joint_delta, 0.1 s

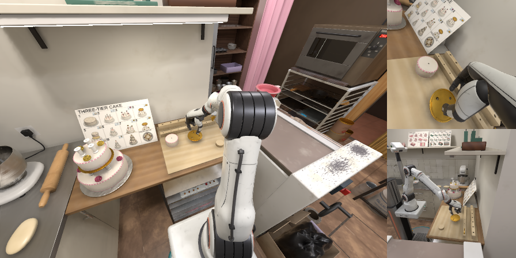R joints 22 18 103 31 52 -95, 641 -108 1001, 0 1 -100, 86 51 0, 25, tips 21 34 177, 22 99 178, 9 61 105, -14 57 93, -30 56 84. Torso joints 525. Base. Camera 21 126 1599, 70 -26 -66, -35 -94 0

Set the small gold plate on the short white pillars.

R506511500510486489499t500500500i500500500m500500500l500500500 B500500500
